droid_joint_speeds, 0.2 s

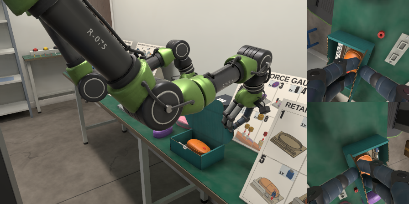R joints -15 31 71 9 -80 -165, 619 -15 136, -36 21 -91, -93 -13 34, 0, tips 0 -8 144, 12 6 145, -12 8 146. L joints 2 15 97 3 -87 -151, 564 184 137, -20 -37 -91, 86 38 -34, 0, tips 0 11 144, 12 -5 146, -12 -7 146. Torso joints 687. Base. Camera 154 -615 505, 30 89 -35, 94 -33 -5

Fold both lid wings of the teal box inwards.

[0.00, -0.05, 0.08, -0.06, -0.01, 0.15, 1.00, 0.000, 0.000, 0.000, 0.000, 0.000, 0.000, 0.000, 0.000, 0.000, -0.01, -0.03, 0.05, -0.06, -0.01, 0.15, 1.00, 0.000, -0.024, -0.010, 0.000, 0.013, -0.006, 0.000, 0.014, -0.004, 0.000, 0.000, 0.000, 0.00]
